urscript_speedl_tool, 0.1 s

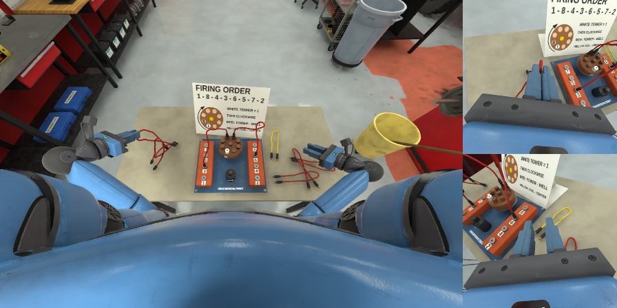R 348 611 339, -61 44 66, 73 0 68, 23. L -378 504 343, 33 56 76, 92 0 -40, 6. Base. Head 0 63. Camera 832, 0 89 45, 100 0 0

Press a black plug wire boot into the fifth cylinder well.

speedl(in_tool([0.000, 0.000, 0.000, 0.00, 0.00, 0.00]), a=5) # right
rq_move(193) # right
speedl(in_tool([0.080, -0.012, -0.085, 0.16, 0.00, -0.16]), a=5) # left
rq_move(241) # left
set_base([0.000, 0.000, 0.00])
set_head([0.00, 0.00])
